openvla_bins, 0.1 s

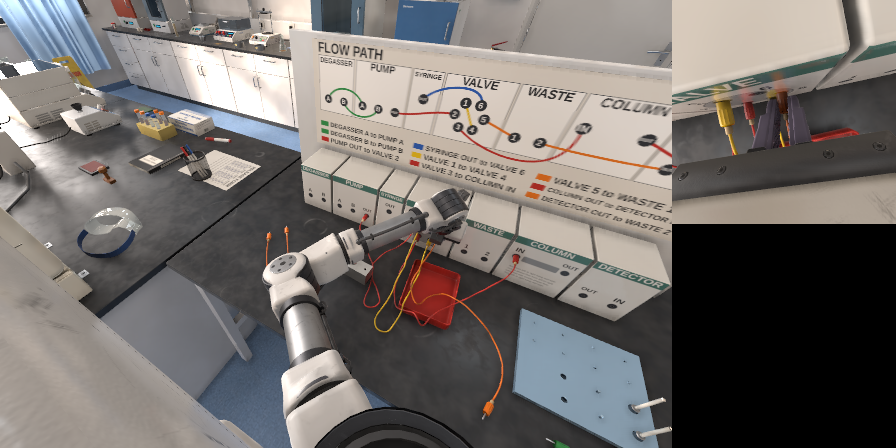R 295 38 785, 25 33 91, 87 35 -36, 11. Base. Head 30 44. Camera 660, 0 -72 -69

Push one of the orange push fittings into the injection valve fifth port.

128 128 128 128 128 128 60 128 128 128 128 128
